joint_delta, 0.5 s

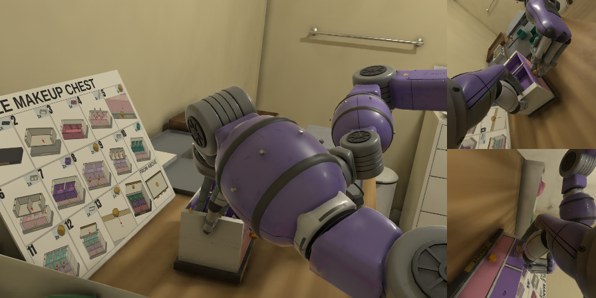R joints 114 31 -105 120 1 -41 11, 522 81 88, 88 15 -46, -17 99 -1, 3, tips 15 34 124, 16 58 125, 6 45 62, -10 43 56. L joints 93 38 -48 86 86 -78 -55, 587 124 95, 21 1 -98, -3 100 0, 11, tips 15 -33 124, 21 -59 125, 4 -59 125, -13 -59 121. Torso joints 332. Base. Camera 419 728 426, 24 -92 -32, -95 -28 9

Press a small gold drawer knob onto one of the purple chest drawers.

R502499501485504514498498t501526489i505473487m500500500r500499501 L498500500501499502501489t503473488i499511496m500508497r501505498 B500500500
